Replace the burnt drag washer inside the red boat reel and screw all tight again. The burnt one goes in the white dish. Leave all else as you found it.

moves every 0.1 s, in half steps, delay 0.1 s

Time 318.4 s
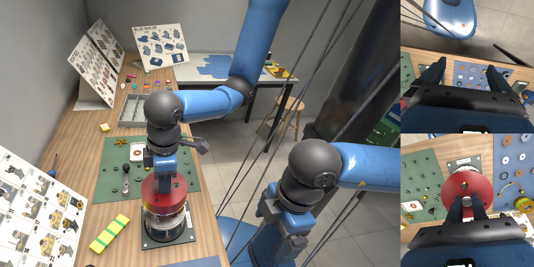C538 R488619339500600500520500402025e537576400 L551618309500600500521500402094e631556312

R500532500
R500534500
R500534500
R501534502
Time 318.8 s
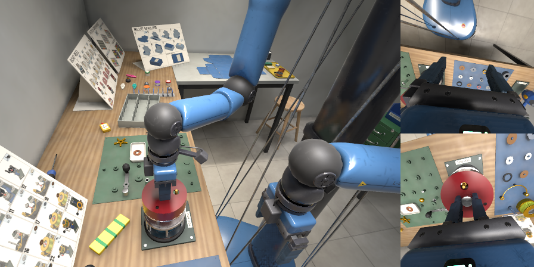C538 R488626339500600500520500402025e537576401 L551618309500600500521500402094e631556312

R501530502
R500526500
R500518500
R500512500
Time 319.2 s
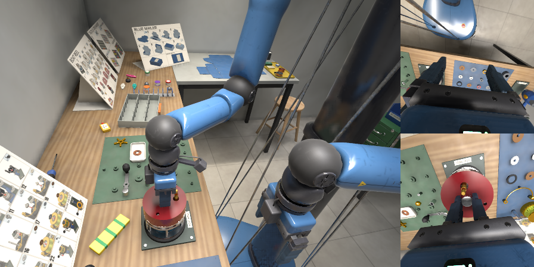C538 R488633339500600500520500402025e537576401 L551618309500600500521500402094e631556312

hold
hold
R500502500500500500514
R500502500500500500513
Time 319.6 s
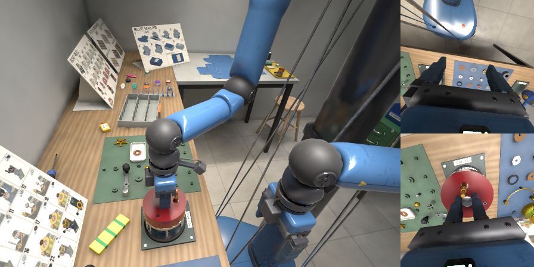C538 R488634339500600500520500402025e537576401 L551618309500600500521500402094e631556312

hold
hold
hold
hold
hold
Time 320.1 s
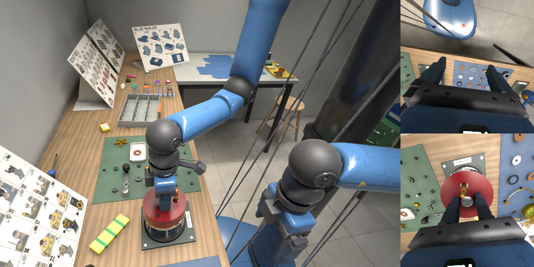C538 R488634339500600500520500402038e537576401 L551618309500600500521500402094e631556312

hold
R500482500
R500462500
R500446500
R500442503
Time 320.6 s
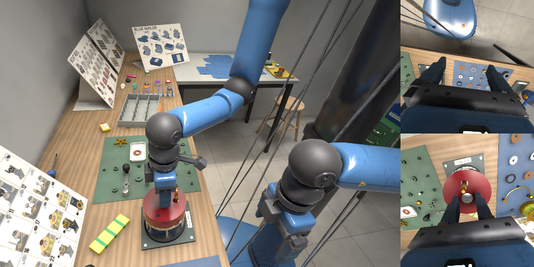C538 R488627339500600500520500402038e537576401 L551618309500600500521500402094e631556312

R497454515
R492476532502500499479
R487510554
R485538571
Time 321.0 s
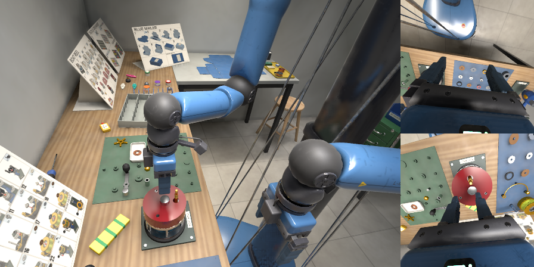C538 R486621344500600500521500402038e538576402 L551618309500600500521500402094e631556312

R484552579
R481554582
R481552582
R482552581
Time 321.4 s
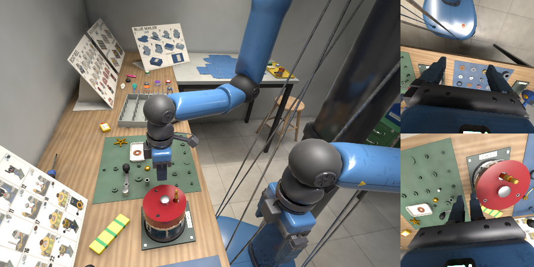C538 R482633361501600500520500402017e543578411 L551618309500600500521500402094e631556312

R482554581
R482556581
R481556576
R485556568
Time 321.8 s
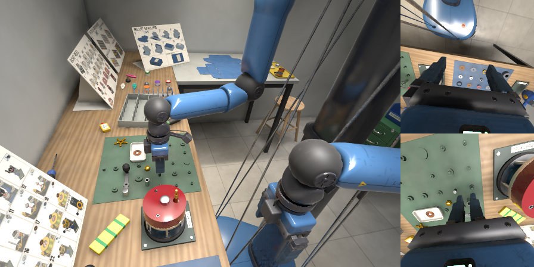C538 R478645379501600500520500402017e548578415 L551618309500600500521500402094e631556312

R490548542
R495536517
R497518502
hold
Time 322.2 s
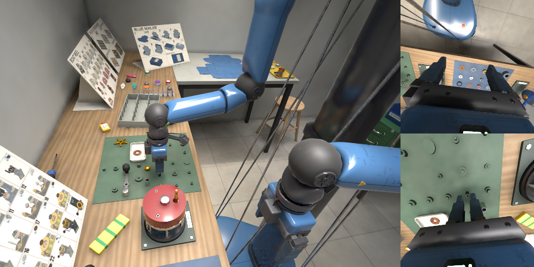C538 R477654387501600500520500402017e549578415 L551618309500600500521500402094e631556312

hold
hold
R500510500
R500520500
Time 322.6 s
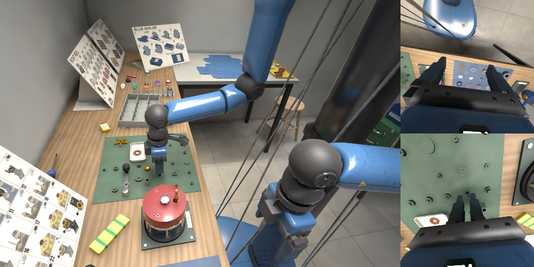C538 R476655387500600500520500402017e548578415 L551618309500600500521500402094e631556312

R499522498
R499518498
R500510500
hold
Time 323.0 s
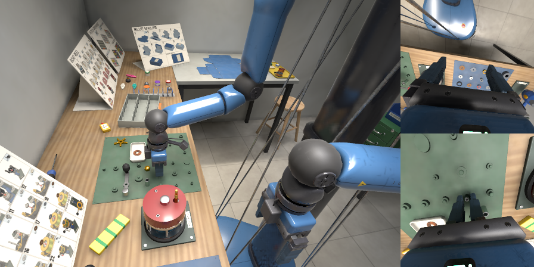C538 R476659386501600500520500402017e547578415 L551618309500600500521500402094e631556312

hold
R500500500498500501483
hold
hold
hold
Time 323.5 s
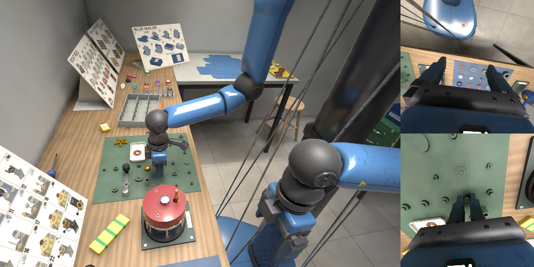C538 R476659386500600499520500402013e548578415 L551618309500600500521500402094e631556312

hold
hold
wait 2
R500480500
R500460500
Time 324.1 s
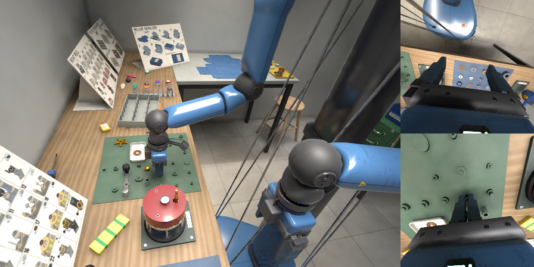C538 R476659386500600499520500402010e548578415 L551618309500600500521500402094e631556312

R500448497500498500500
R502444493502496499500
R503444482502494499500
R505448471500490500500
